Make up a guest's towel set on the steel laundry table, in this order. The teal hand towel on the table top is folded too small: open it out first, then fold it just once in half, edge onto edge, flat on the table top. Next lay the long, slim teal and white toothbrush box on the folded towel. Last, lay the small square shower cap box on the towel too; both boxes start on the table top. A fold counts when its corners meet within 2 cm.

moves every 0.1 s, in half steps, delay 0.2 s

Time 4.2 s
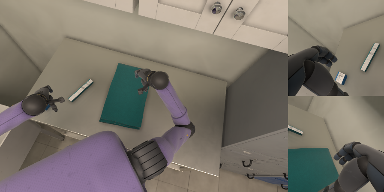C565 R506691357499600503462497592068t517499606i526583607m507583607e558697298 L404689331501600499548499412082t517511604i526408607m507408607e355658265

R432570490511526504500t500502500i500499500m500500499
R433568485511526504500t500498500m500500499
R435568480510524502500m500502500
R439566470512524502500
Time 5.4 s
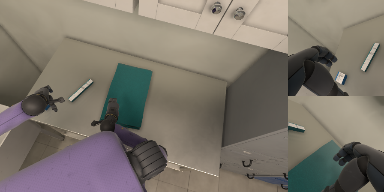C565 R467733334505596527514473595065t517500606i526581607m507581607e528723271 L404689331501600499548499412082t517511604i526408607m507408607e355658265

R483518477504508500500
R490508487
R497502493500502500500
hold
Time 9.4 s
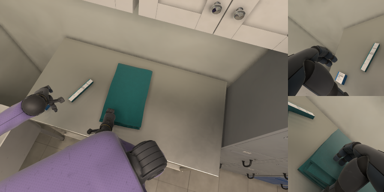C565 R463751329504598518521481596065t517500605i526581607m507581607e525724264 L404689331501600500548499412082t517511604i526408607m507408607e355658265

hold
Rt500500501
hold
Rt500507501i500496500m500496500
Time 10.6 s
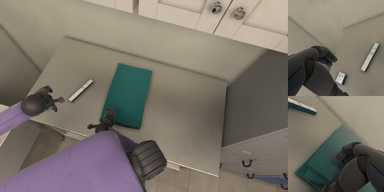C565 R464750331503599511522489597048t517508606i526571607m507571607e523724267 L404689331501600500548499412082t517511604i526408607m507408607e355658265

R502496504t500504500i500495500m500495500
R502496504i500494500m500494500
R502498504t500504500i500494500m500494500
R502498504t500504500i500494500m500494500
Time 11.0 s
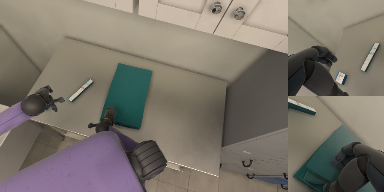C565 R464750332503599511522489597038t517511606i526565607m507565607e523724267 L404689331501600500548499412082t517511604i526408607m507408607e355658265

R502496504t500504500i500494500m500494500
R502496504t500505500i500494500m500494500
R502498504t500505500i500494500m500494500
R502498504t500505500i500494500m500494500
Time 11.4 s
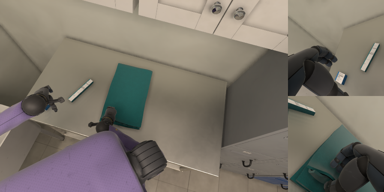C565 R464750334503599511522489597026t517516606i526558607m507558607e523724268 L404689331501600500548499412082t517511604i526408607m507408607e355658265

R502496504t500506500i500494500m500494500
R502496504t500506500i500494500m500494500
R503498503t500506500i500494500m500494500
R504498505t500507499i500494499m500494499
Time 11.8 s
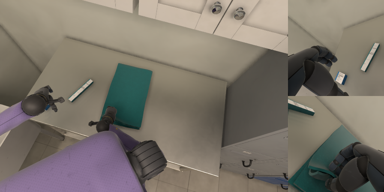C565 R465750335503599511522489597014t517521606i526551607m507551607e523724269 L404689331501600500548499412082t517511604i526408607m507408607e355658265

R502498506t500507499i500494499m500494499
R502498504t500507500i500494500m500494500
R502496504i500494500m500494500
R502496504t501509498i500494497m500496498
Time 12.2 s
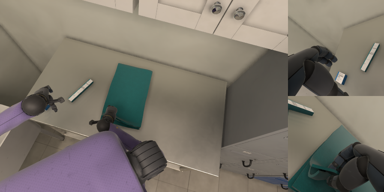C565 R465750336503599511522489597004t516525606i526545607m507545607e523724270 L404689331501600500548499412082t517511604i526408607m507408607e355658265

R501498502t502523492i500485492m500490495
R501498502t504534485i500478486m500486493
R502486506t504536483i500476484m500485492
R503474512m500485492
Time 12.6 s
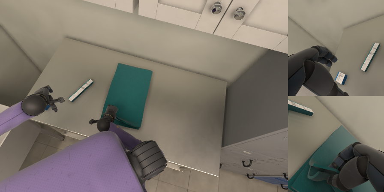C565 R465749337503599511522489597002t517527606i526544608m507544608e523724270 L404689331501600500548499412082t517511604i526408607m507408607e355658265

R504470514
R504472514
R503480507e501498517
Ri500476484
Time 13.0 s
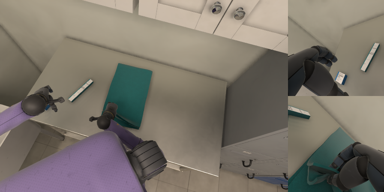C565 R466744340503599511522489597001t517527606i526544608m507544608e522724273 L404689331501600499548499412082t517511604i526408607m507408607e355658265

hold
hold
hold
R499498498
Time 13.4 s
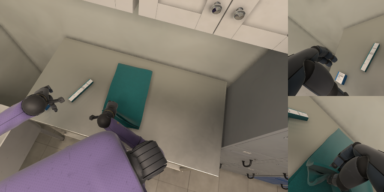C565 R466743341503599511522489597001t517527606i526544608m507544608e523723274 L404689331501600499548499412082t517511604i526408607m507408607e355658265

hold
R499498498
hold
hold
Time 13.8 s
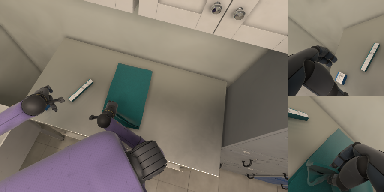C565 R466743341503599511522489597001t517527606i526544608m507544608e523723274 L404689331501600500548499412082t517511604i526408607m507408607e355658265

hold
hold
Rm500485492
hold
